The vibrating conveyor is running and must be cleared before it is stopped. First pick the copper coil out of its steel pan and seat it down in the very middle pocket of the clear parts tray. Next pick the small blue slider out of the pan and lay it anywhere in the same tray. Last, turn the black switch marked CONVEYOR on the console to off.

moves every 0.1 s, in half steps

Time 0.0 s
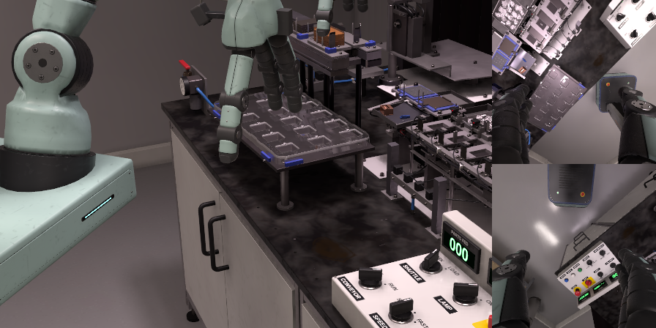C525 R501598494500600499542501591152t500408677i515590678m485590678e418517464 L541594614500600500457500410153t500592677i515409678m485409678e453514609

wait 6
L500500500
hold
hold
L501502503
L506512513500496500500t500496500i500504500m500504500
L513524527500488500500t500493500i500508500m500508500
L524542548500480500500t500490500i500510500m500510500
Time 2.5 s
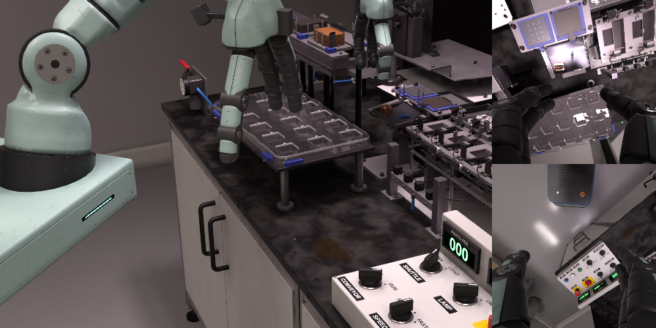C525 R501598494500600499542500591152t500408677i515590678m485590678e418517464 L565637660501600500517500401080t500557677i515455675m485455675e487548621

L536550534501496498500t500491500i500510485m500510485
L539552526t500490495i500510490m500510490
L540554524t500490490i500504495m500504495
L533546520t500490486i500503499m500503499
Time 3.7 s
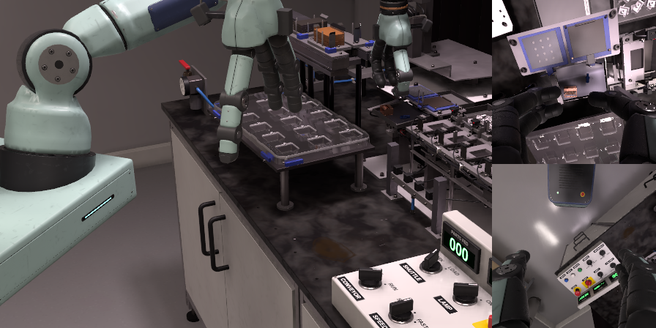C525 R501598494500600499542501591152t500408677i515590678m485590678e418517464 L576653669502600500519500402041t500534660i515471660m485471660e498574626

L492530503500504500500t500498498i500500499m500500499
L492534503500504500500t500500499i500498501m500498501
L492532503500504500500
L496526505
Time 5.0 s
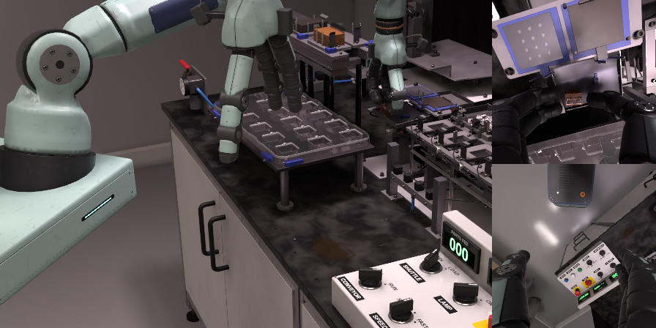C525 R501598494500600499542501591152t500408677i515590678m485590678e418517464 L575664670502600500515500401037t500530659i515471660m485471660e497576628

Lt500495500i500505500m500505500
Lt500497500i500505500m500505500
Lt500498500i500505500m500505500
Lt500498500i500505500m500505500
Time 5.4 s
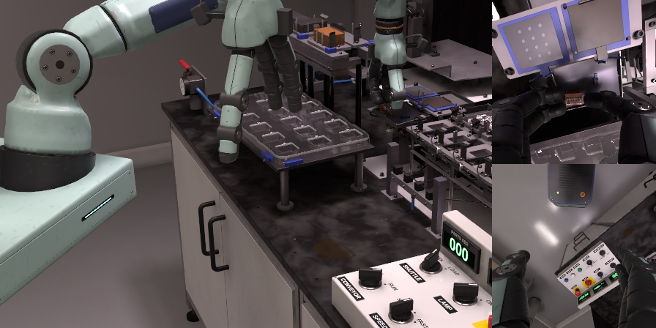C525 R501598494500600499542501591152t500408677i515590678m485590678e418517464 L575664670502600500515500401027t500526659i515477660m485477660e497576628

Lt500497500i500505500m500505500
Lt500496500i500505500m500505500
Lt500496500i500505500m500505500
Lt500501500i500505500m500501500
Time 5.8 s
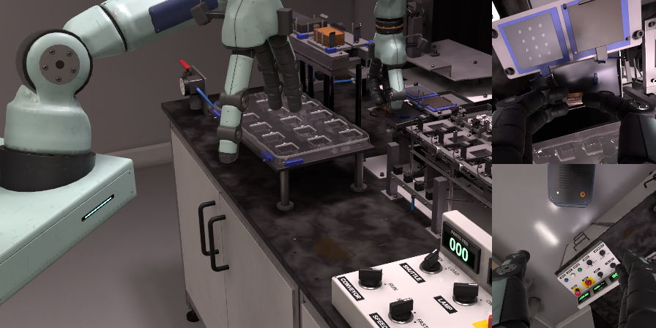C525 R501598494500600499542501591152t500408677i515590678m485590678e418517464 L575664670502600500515500401020t500524660i515483660m485480661e497576628

Li500505500m500500499
Li500505500
Li500505500
Li500505500
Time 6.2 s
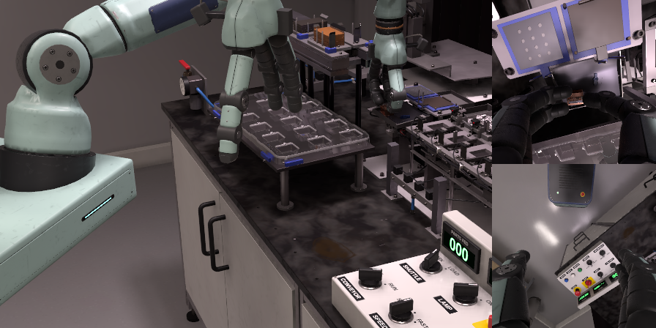C525 R501598494500600499542501591152t500408677i515590678m485590678e418517464 L575664670502600500515500401018t500525659i515489660m485481660e497576628

Li500505500
Lt500496499i500501499m500501500
Lt500494498i500501498m500503499
Lt500495500i500502500m500503500
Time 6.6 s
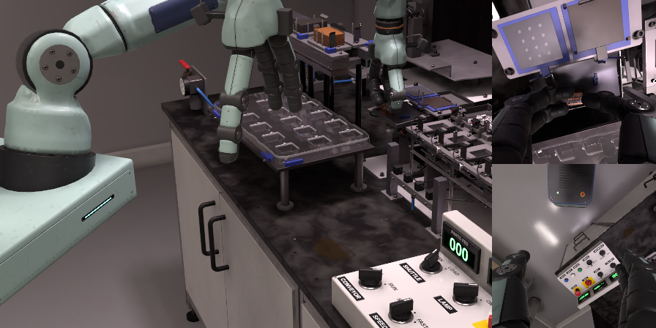C525 R501598494500600499542501591152t500408677i515590678m485590678e418517464 L575664670502600500515500401015t500523659i515492659m485480660e497576628

L500492500t500497499i500501500m500502499
L500484500t500496498i500502500m500504498
L498474499t500494497i500503499m500506497
L494466500t500495497
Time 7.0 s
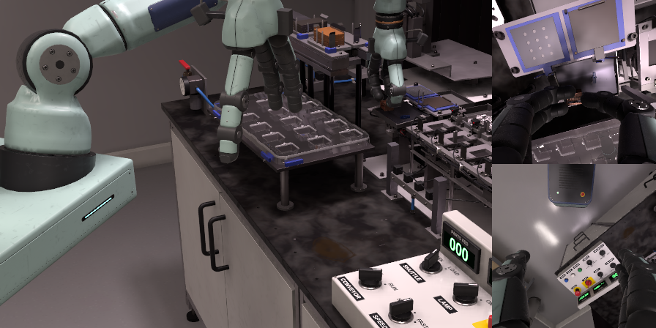C525 R501598494500600499542501591152t500408677i515590678m485590678e418517464 L574660670502600500515500401013t500522659i515494659m485479661e497575628

L490464498t500494497i500503499m500507497
L488464497m500508497
L493474497
L496488499
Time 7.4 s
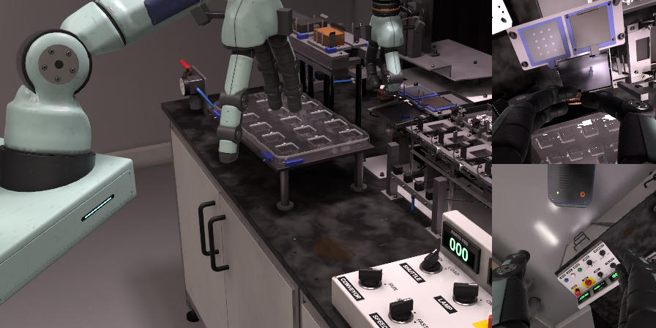C525 R501598494500600499542501591152t500408677i515590678m485590678e418517464 L573654670502600500515500401012t500522659i515496658m485479661e495568627

hold
hold
hold
L483498493
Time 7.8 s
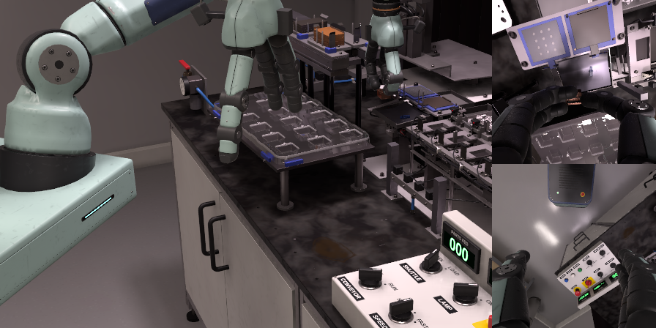C525 R501598494500600499542501591152t500408677i515590678m485590678e418517464 L572654670502600500515500401012t500522659i515496658m485479661e495569627

L464496488
L447492481e460418499
L439492476
L430494476
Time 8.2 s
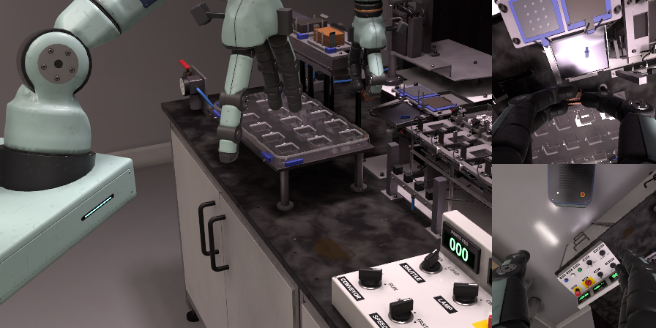C525 R501598494500600499542501591152t500408677i515590678m485590678e418517464 L561653666502600500515500401012t500522659i515496658m485479661e488553626

L421496477
L416496479500498500500
L415502486500492500500
L419506493499486502500
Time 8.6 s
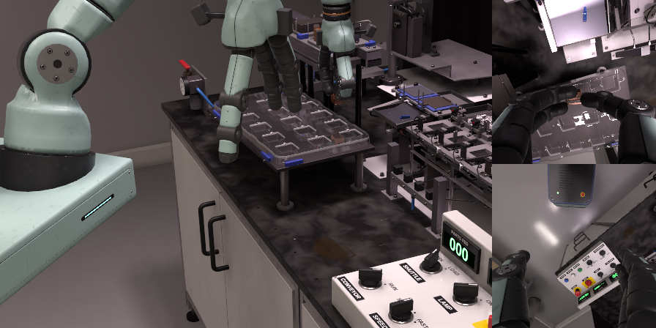C525 R501598494500600499542501591152t500408677i515590678m485590678e418517464 L543653662503600501519500402012t500522659i515496658m485479661e477538625

L422512501499480502500
L424512506499478502500t500495498m500509495
L425512509499478502500
L430512509499480502500
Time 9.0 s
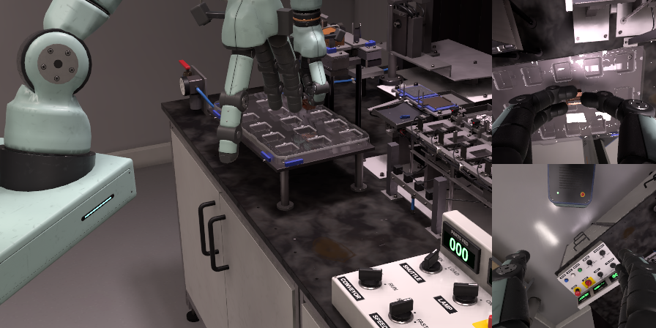C525 R501598494500600499542501591152t500408677i515590678m485590678e418517464 L527656664502600501534500406012t500522659i515496658m485479661e469531625

L444512506500484500500
L462508504500490500500
L481502503
L496500500499498502500
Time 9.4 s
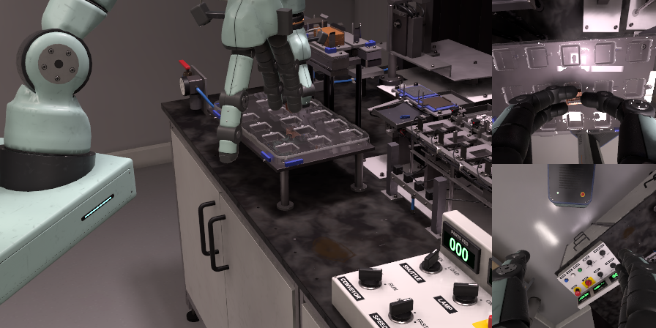C525 R501598494500600499542501591152t500408677i515590678m485590678e418517464 L521657665502600501540500408012t500522660i515496658m485479661e465528625

hold
hold
L497514501
L496528500
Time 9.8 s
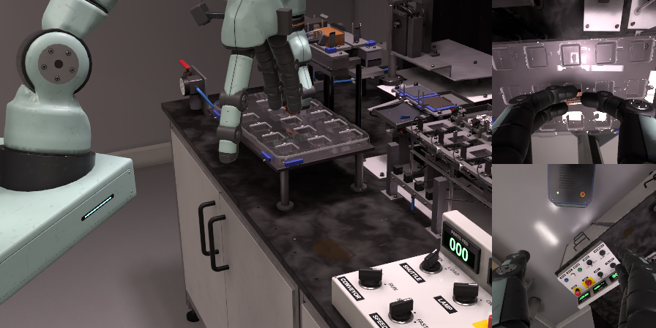C525 R501598494500600499542501591152t500408677i515590678m485590678e418517464 L520659665501600501540500408012t500522660i515496658m485479661e466529625

L496534500
L497530501
L497526501
L500520500
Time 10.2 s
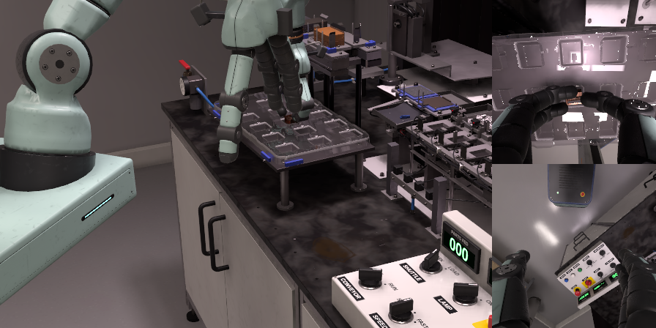C525 R501598494500600499542501591152t500408677i515590678m485590678e418517464 L520665665501600501540500408012t500522660i515496658m485479661e469532627

hold
L500502500
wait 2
Lt500497499m500504498
Lt500500499m500501500
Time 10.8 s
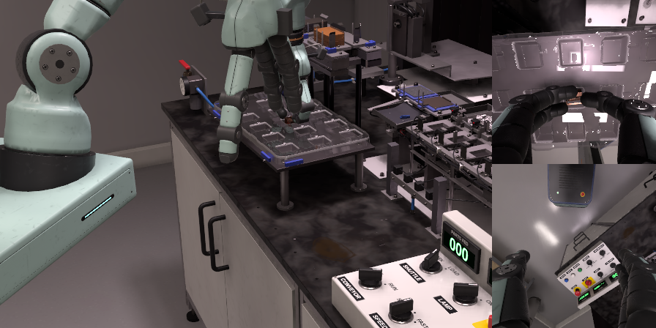C525 R501598494500600499542501591152t500408677i515590678m485590678e418517464 L520666665501600501540500408012t500522659i515496658m485479661e469533627

Lt500501500i500499500m500499500
hold
Lt500502500i500498500m500498500
Li500498500m500497500
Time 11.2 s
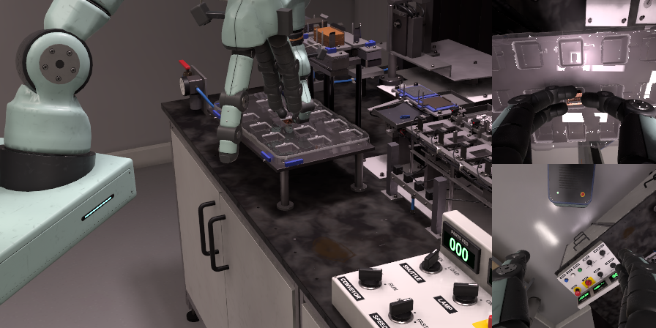C525 R501598494500600499542501591152t500408677i515590678m485590678e418517464 L520666665501600501540500408014t500523659i515495658m485478660e469533627

Lt500506500i500494500m500493500
Lt500509500i500487501m500490500
Lt500512502i500482502m500487500
Lt500510502i500483502m500489500
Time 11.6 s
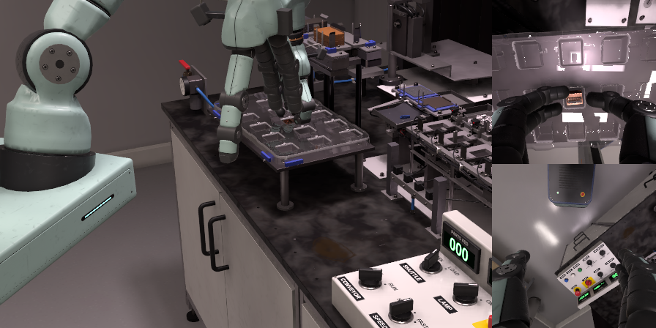C525 R501598494500600499542501591152t500408677i515590678m485590678e418517464 L520666665501600501540500408036t500532659i515481660m485467660e469533627

Lt500509501m500499500
L500502500t500501499m500504500
Lt500497500m500506500
Lt500495500m500505500
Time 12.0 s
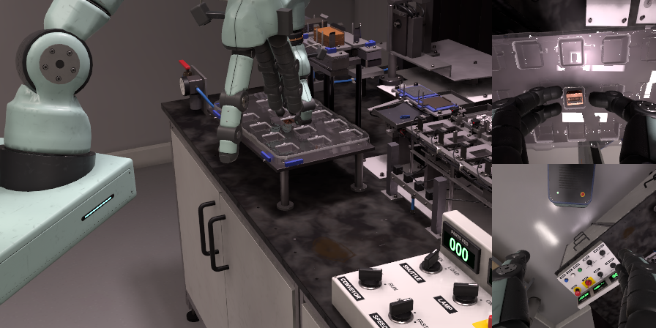C525 R501598494500600499542501591152t500408677i515590678m485590678e418517464 L520666665501600501540500408041t500534659i515473660m485469660e469533627

Lm500504500
Lt500496500
Lt500497499i500501499
Lt500494498i500504498m500503499
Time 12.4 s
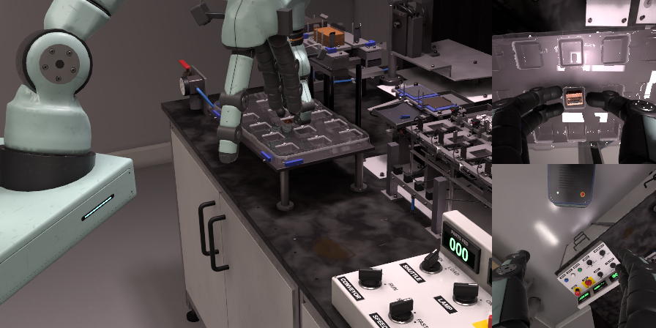C525 R501598494500600499542501591152t500408677i515590678m485590678e418517464 L520666665501600501540500408035t500530658i515473660m485472660e469533627

Lt500493497i500506498m500505498
L500498500t500500501i500501501m500501501
L500482500t500499501i500502501m500503501
L502462501t500498502i500503501m500504501
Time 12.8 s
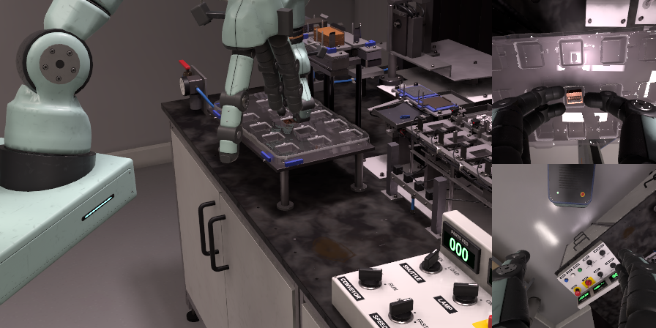C525 R501598494500600499542501591152t500408677i515590678m485590678e418517464 L520664665501600501540500408028t500526658i515477660m485476660e469532627

L509446499501500498500i500505500m500505500
L521442496501502498500t500496500m500505500
L551458490502506494500t500496500e496496494
L582480483502512490500t500497498i500502499m500502499
